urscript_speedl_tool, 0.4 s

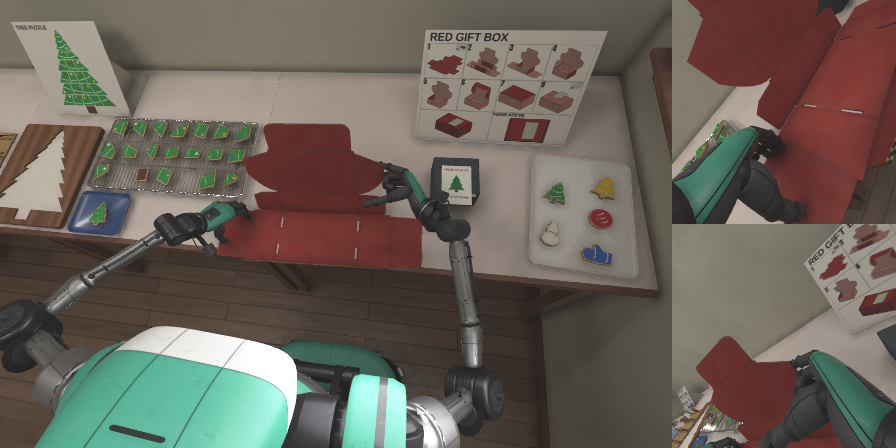R -7 785 422, -96 18 19, 21 12 97, 72, tips 15 -12 123, 15 106 124, 6 44 74, -10 40 66, -21 39 60. L -411 947 388, 0 100 1, -61 1 -79, 79, tips 15 -1 124, 21 -95 125, 4 -94 125, -12 -95 122, -27 -94 107. Base. Camera 1764, -11 92 38, 99 12 0

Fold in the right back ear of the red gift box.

speedl(in_tool([-0.021, 0.111, 0.034, -0.25, -0.05, 0.32]), a=5) # right
rq_move(65) # right
set_thumb([0.000, 0.000, 0.000]) # right
set_index([0.000, 0.000, 0.000]) # right
set_middle([0.000, 0.000, 0.000]) # right
set_ring([0.000, 0.000, 0.000]) # right
set_little([0.000, 0.000, 0.000]) # right
speedl(in_tool([0.000, 0.000, 0.000, 0.00, 0.00, 0.00]), a=5) # left
rq_move(29) # left
set_thumb([0.000, 0.000, 0.002]) # left
set_index([0.000, 0.000, 0.000]) # left
set_middle([0.000, -0.003, 0.002]) # left
set_ring([0.000, 0.000, 0.000]) # left
set_little([0.000, 0.000, 0.000]) # left
set_base([0.000, 0.000, 0.000])
